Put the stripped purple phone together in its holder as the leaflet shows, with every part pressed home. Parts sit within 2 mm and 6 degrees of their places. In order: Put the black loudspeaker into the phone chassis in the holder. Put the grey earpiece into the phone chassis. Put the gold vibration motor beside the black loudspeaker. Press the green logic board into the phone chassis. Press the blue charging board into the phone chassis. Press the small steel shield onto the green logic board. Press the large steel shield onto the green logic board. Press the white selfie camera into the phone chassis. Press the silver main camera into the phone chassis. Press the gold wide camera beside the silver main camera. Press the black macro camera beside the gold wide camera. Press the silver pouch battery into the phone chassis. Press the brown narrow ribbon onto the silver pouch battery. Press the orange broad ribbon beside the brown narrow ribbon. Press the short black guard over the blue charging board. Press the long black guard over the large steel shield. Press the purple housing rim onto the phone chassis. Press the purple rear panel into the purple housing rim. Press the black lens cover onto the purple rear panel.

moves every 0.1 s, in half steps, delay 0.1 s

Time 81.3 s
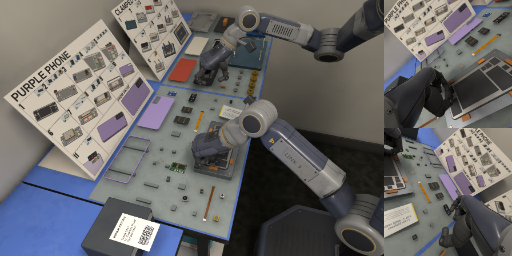C546 R517645443501600500404500474026t516518606i517575607m506544575r490540566l479539560e615618455 L510656368500600500595500470000t518460606i520450607m507456564r490458557l478459552e587637311

L499488497500506500500
L495492496500508500500
L491492495500512500500
L488494493502518501500t500497499i500503499
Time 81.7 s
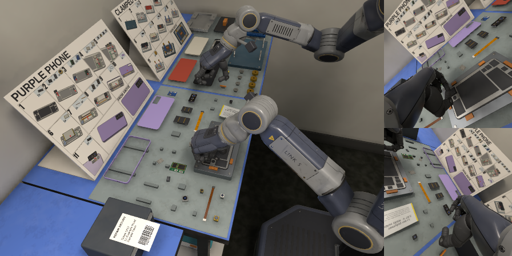C546 R517645443500600500404500474026t516518606i517575607m506544575r490540566l479539560e615618455 L510653368500600500594500466000t518460606i520450607m507456564r490458557l478459552e586637312

L484494492502522501500
L485494490500526500500
L483494489499530502500t500498499i500501499m500500502r500501502l500500502
L480494490500532500500t501500500i500497500m500500504r500501504
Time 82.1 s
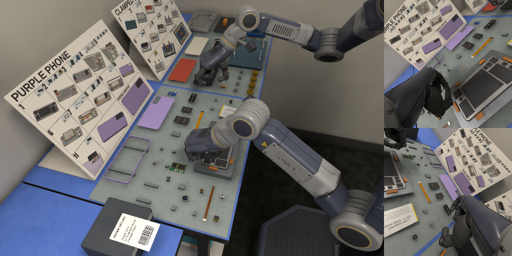C546 R517645443500600500404500474026t516518606i517575607m506544575r490540566l479539560e615618455 L506652366500600500587500451000t517461606i519450608m507456564r490458557l478459552e584637313

L476496491500534500500t500504500i499493500m500502506r500501508l501502506
L474498490502536501500t500503500m499501507r500501506l500501503
L476498489500536500500t500505500i499494500r500500504
L476498489500536500500i499496500m500499503r500500502l500500502
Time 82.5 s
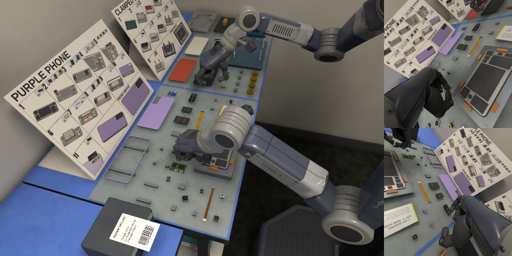C546 R517645443500600500404500474026t516518606i517575607m506544575r490540566l479539560e615618455 L501651365500600500572500430000t517463606i519444608m507457571r490460564l479460557e579636316

L476498489502532501500t500504500i499496500m500499502l500500502
L478498490500530500500t500504500i499496500
L482500491500530500500l500500501
L484502492500528500500t500504500i499496500l501501501
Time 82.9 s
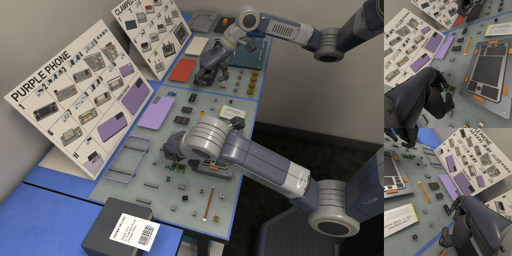C546 R517645443500600500404500474026t516518606i517575607m506544575r490540566l479539560e615618455 L496651363500600500552500414005t517467606i518439608m506456574r490460566l478460559e572634318

L482504491500526500500i500497500
L482506491500526500500t500504500i500497500
L482508491500526500500i500498500
L482510491500526500500t500503500i500497500
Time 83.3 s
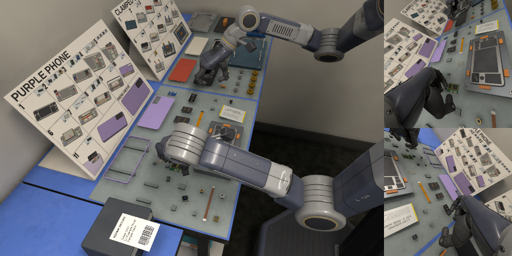C546 R517645443500600500404500474026t516518606i517575607m506544575r490540566l479539560e615618455 L491652361500600500533500405011t517471606i518435608m506456574r490460566l479461560e565631320

L484512492502524501500
L486512493502522501500
L486512491500522500500
L486512491500522500500
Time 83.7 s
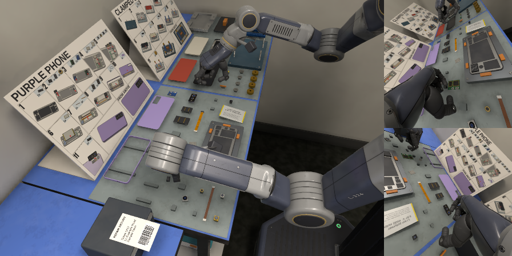C546 R517645443500600500404500474026t516518606i517575607m506544575r490540566l479539560e615618455 L487655360500600500514500401015t517474606i518432608m506456574r490460566l479461560e558628320

L486512491500518500500
L486510493500518500500
L488508493500516500500
L491508495499514502500
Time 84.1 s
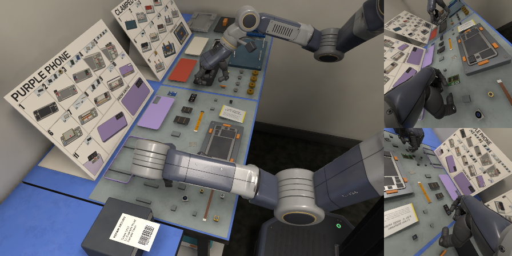C546 R517645443500600500404500474026t516518606i517575607m506544575r490540566l479539560e615618455 L484657358501600500499500400015t517474606i518432608m506456574r490460566l479461560e552625319

hold
L501500498500502500500
hold
hold
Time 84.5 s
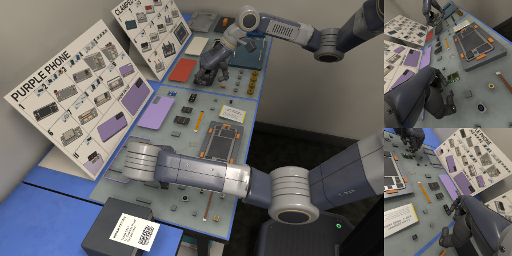C546 R517645443500600500404500474026t516518606i517575607m506544575r490540566l479539560e615618455 L483659357500600500492500400015t517474606i518432608m506456574r490460566l479461560e550623319

L501500498
L501504498
L501506496
L501510496502502501500
L501512498
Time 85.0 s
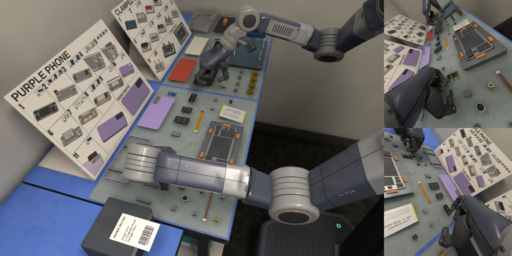C546 R517645443500600500404500474026t516518606i517575607m506544575r490540566l479539560e615618455 L483660357500600500492500400015t517474606i518432608m506456574r490460566l479461560e550623319

L501510498499502502500
L501508498
L501506498
Li499500500
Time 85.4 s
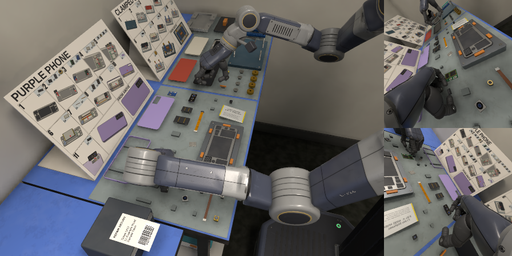C546 R517645443500600500404500474026t516518606i517575607m506544575r490540566l479539560e615618455 L482662357499600500490500400015t517474606i518432607m506456574r490460566l479461560e550623319

hold
L501502498
hold
hold
L501500498
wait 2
L501502498500500500500
Li500501501
hold
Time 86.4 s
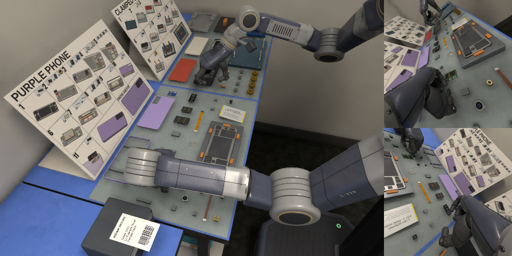C546 R517645443500600500404500474026t516518606i517575607m506544575r490540566l479539560e615618455 L483662357499600501490501401015t517474606i517432607m506456574r490460566l479461560e550624319

hold
L501500498498504499500t500498500i500502499
L501498498498510499500t500497499i501504498m500500497r500500497l500500498
L501498498498512499500t500496499l500500497
L501496498498512499500t500497499i500503499m500500497r500500497
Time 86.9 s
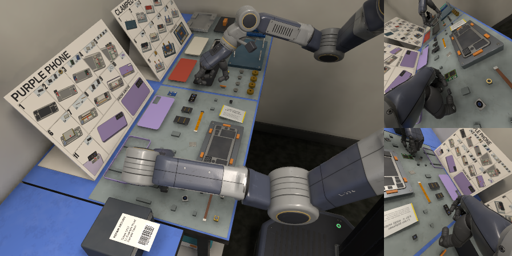C546 R517645443500600500404500474026t516518606i517575607m506544575r490540566l479539560e615618455 L482662357500600500486500401013t517473606i517433607m506456574r490460566l479461559e549623319

Lt500500501i500500501m500500502r500500502l500500502
Li500501501m500500502r500500502l500500502
Li500499501
Lm500500501r500500501l500500501
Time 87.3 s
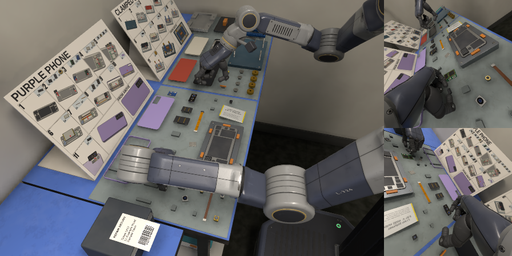C546 R517645443500600500404500474026t516518606i517575607m506544575r490540566l479539560e615618455 L482661357500600499481499402010t517471606i518436607m506456573r490460565l479461559e547621319

Lm500500501
hold
L503500499
L503502499
L501502498
L501502498
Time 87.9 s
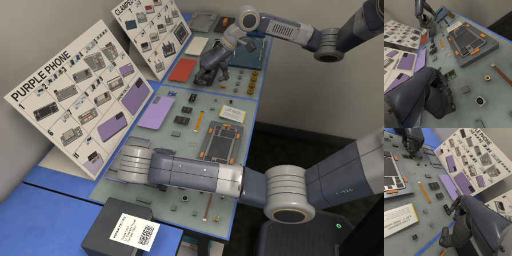C546 R517645443500600500404500474026t516518606i517575607m506544575r490540566l479539560e615618455 L482662357500600499481499402011t517472606i518435608m506456574r490460566l479461560e547622319

L501502498
L503502499
L503502499
hold
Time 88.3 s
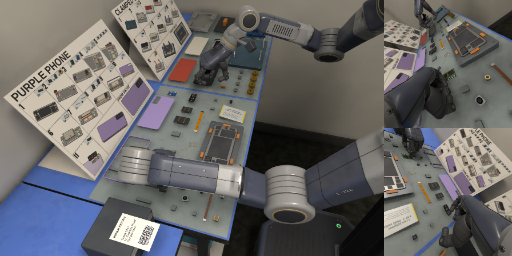C546 R517645443500600500404500474026t516518606i517575607m506544575r490540566l479539560e615618455 L482662357500600499481499402011t517472606i518435608m506456574r490460566l479461560e547622319

L503502499
hold
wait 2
Lt500495500i500505500
hold
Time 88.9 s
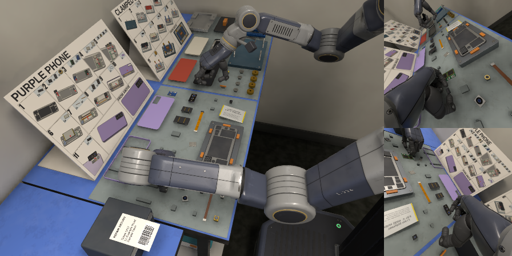C546 R517645443500600500404500474026t516518606i517575607m506544575r490540566l479539560e615618455 L482663357500600499481499402011t517472606i518435607m506456574r490460566l479461560e548622319

hold
Lt500498500i500505500
hold
L501500498t500502499i500501499
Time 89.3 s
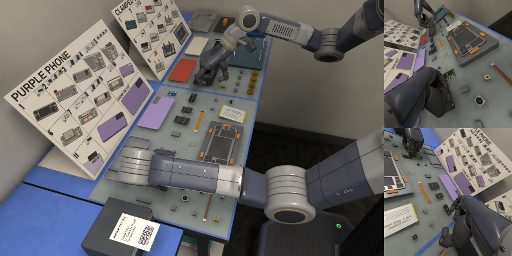C546 R517645443500600500404500474026t516518606i517575607m506544575r490540566l479539560e615618455 L482663357500600499481499402004t517467607i518439608m506456574r490460566l479461560e548622319

Lt501499498i501502498m500500498r500500498l500499498
Lm500500497r500500497l501500497
Lt500496499i500503500m500500497l501500497
L503500499m500500497r500500497l501500497
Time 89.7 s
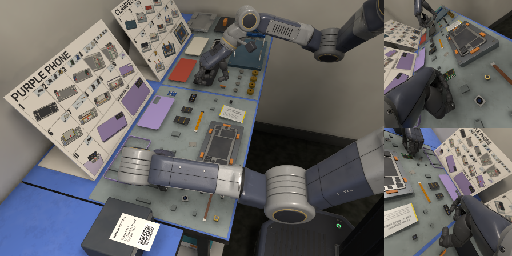C546 R517645443500600500404500474026t516518606i517575607m506544575r490540566l479539560e615618455 L482663357500600499481499402004t518468606i519440607m506456572r490460565l479461558e547622319

Li500504499m500500497r500500497
Lm500500497r500500497l500500498
Lm500500497r500500497l500500498
hold
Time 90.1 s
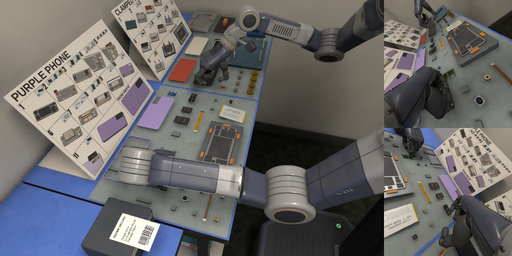C546 R517645443500600500404500474026t516518606i517575607m506544575r490540566l479539560e615618455 L482663357500600499481499402004t517467606i518441608m506456568r490460561l479461555e547622319

Lm500500497r500499498l500499498
L500498500
L502490501
L503484499m500499499r499499499l500499499
L501480498
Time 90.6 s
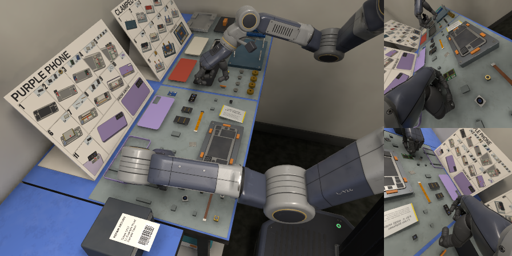C546 R517645443500600500404500474026t516518606i517575607m506544575r490540566l479539560e615618455 L482662357500600499481499402004t517467607i518441608m506456565r491459558l479460553e547621319

L499480497
L501480498
L501484498
hold
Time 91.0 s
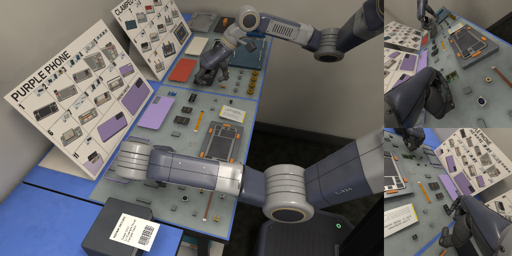C546 R517645443500600500404500474026t516518606i517575607m506544575r490540566l479539560e615618455 L482658357500600499481499402004t517467607i518441608m506455564r490459558l478459552e547621319

hold
hold
L512492507500492500500
L522484515500484500500
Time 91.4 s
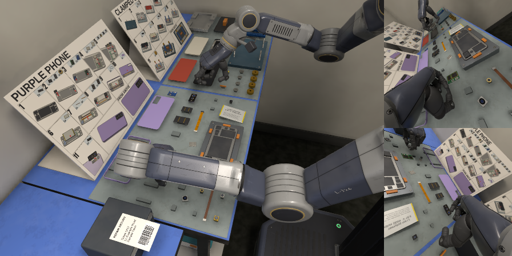C546 R517645443500600500404500474026t516518606i517575607m506544575r490540566l479539560e615618455 L482657357500600499481499402004t517467606i518441608m506455564r490459558l478459552e546621319

L529480519502480501500
L530478522502478501500
L533482525500476500500
L535486526500474500500
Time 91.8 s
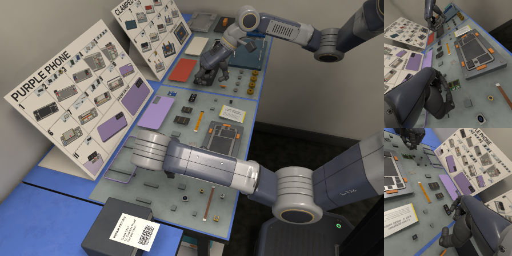C546 R517645443500600500404500474026t516518606i517575607m506544575r490540566l479539560e615618455 L487653361500600500496500400004t517467606i518441608m506455564r490459558l478459552e553625320

L535492526500470500500
L536498528500468500500
L538500529500468500500
L538500529500466500500
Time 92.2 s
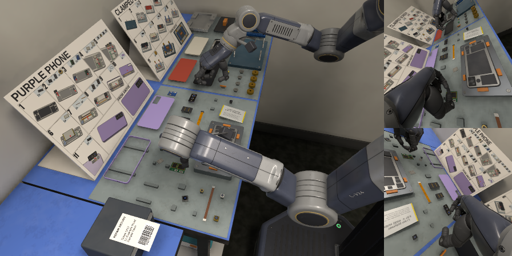C546 R517645443500600500404500474026t516518606i517575607m506544575r490540566l479539560e615618455 L495651368500600499518499402004t517467606i518441608m506455564r490459558l478459552e563630321

L538498531502464501500
L539498532502464501500
L542498530500464500500
L542500530500464500500
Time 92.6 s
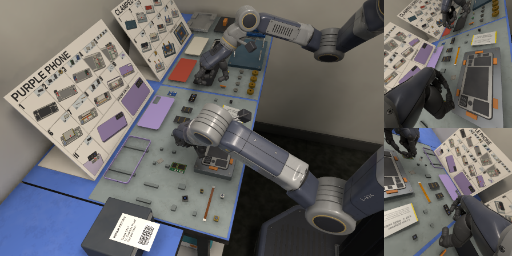C546 R517645443500600500404500474026t516518606i517575607m506544575r490540566l479539560e615618455 L503651375500600500544500410004t517467606i518441608m506455564r490459558l478459552e574634319

L540500530500464500500
L540500530500464500500
L540500530500466500500
L539500532500468500500
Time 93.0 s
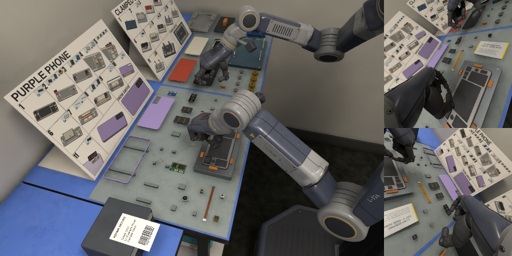C546 R517645443500600500404500474026t516518606i517575607m506544575r490540566l479539560e615618455 L512651382500600500567500426004t517467606i518441608m506455564r490459558l478459552e580636317

L539498532502470501500
L539496532502472501500
L536500528500474500500
L535506528500476500500
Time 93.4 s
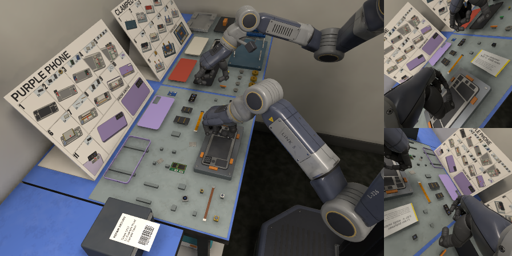C546 R517645443500600500404500474026t516518606i517575607m506544575r490540566l479539560e615618455 L521651389499600500582501443004t517467606i518441608m506455564r490459558l478459552e583636317

L533512525500478500500
L530514522500482500500
L527514519500484500500
L524512515500486500500
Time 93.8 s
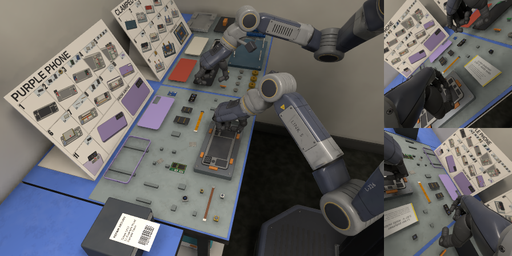C546 R517645443500600500404500474026t516518606i517575607m506544575r490540566l479539560e615618455 L528654395499600500591501458004t517467606i518441608m506455564r490459558l478459552e583635320

L516506508
hold
L501500498501500498500
hold
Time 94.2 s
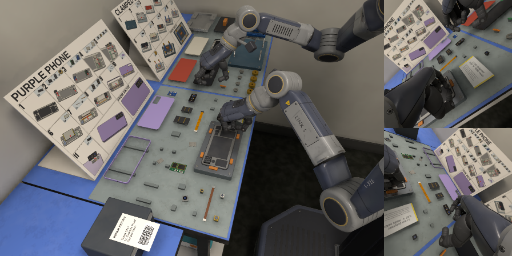C546 R517645443500600500404500474026t516518606i517575607m506544575r490540566l479539560e615618455 L531655398499600500593501463004t517467606i518441608m506455564r490459558l478459552e583635321

hold
hold
L503500499
L501504498
L501506498
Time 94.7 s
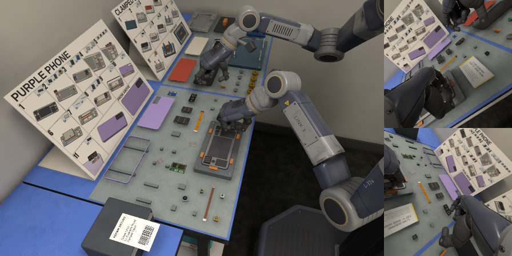C546 R517645443500600500404500474026t516518606i517575607m506544575r490540566l479539560e615618455 L531656398500600500593500464004t517467606i518441608m506455564r490459558l478459552e583635321

L501506498
L501504498
L501504498
L501504498
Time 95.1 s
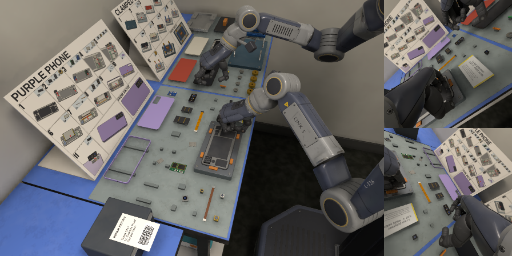C546 R517645443500600500404500474026t516518606i517575607m506544575r490540566l479539560e615618455 L531657398500600500593500463004t517467606i518441608m506455564r490459558l478459552e584635321

hold
hold
hold
hold
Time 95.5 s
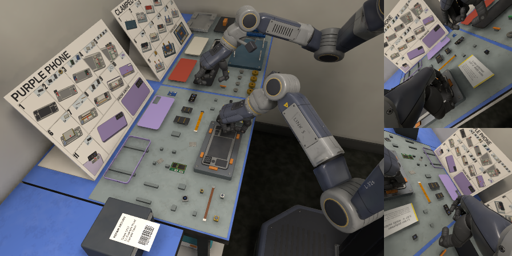C546 R517645443500600500404500474026t516518606i517575607m506544575r490540566l479539560e615618455 L530657398500600500593500463004t517467606i518441608m506455564r490459558l478459552e584635320

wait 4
L501498496t500499499i500502499
Lt500501500i500501500
Lt500502500i500499500
L503498499t500503501i500497500
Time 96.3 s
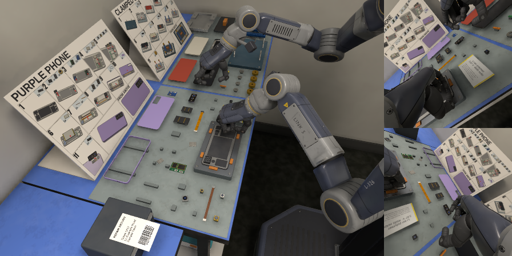C546 R517645443500600500404500474026t516518606i517575607m506544575r490540566l479539560e615618455 L530657398500600500593500463004t518468606i518441608m506455564r490459558l478459552e584635320

Lt500504500i500495500
Lt500502500i499496500m500500502r500500501l500500501
Li499497500m500501505r500502503
Lm500501507r500501506l500502505
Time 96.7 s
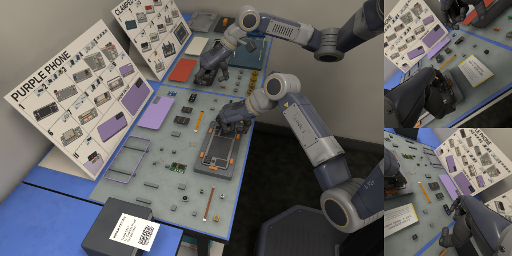C546 R517645443500600500404500474026t516518606i517575607m506544575r490540566l479539560e615618455 L531657398500600500593500463010t517471607i518436608m506455565r490459558l478459552e584635320

Lm500501507
Lm500500505r500500504l500500503
L501496498l500500502
L501492498r500500502
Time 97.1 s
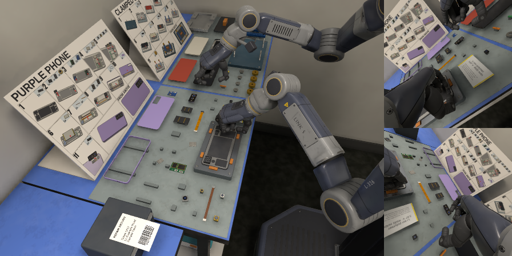C546 R517645443500600500404500474026t516518606i517575607m506544575r490540566l479539560e615618455 L531657398500600500593500463010t518471607i517435608m506457573r490460564l478460557e584635320

L501490498m500500501l501501502
L501490498
L501492496r500500501
Ll500500501
